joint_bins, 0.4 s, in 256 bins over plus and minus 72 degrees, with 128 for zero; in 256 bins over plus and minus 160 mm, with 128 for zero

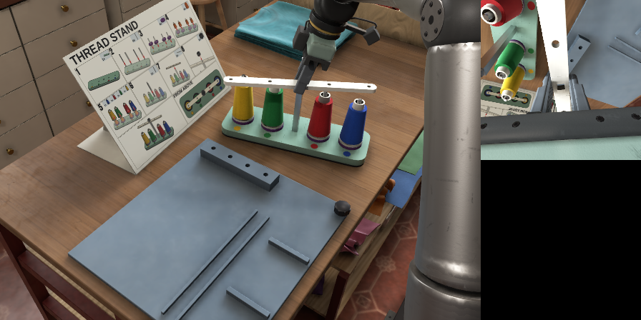R joints 53 27 8 84 12 67 -82, 465 -377 242, 22 14 -97, -53 85 1, 22. Torso joints 480. Base. Camera 103 335 762, 42 -60 -68, -81 -59 1

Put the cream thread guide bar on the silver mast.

125 144 122 97 128 138 150 0 128 128 128 128
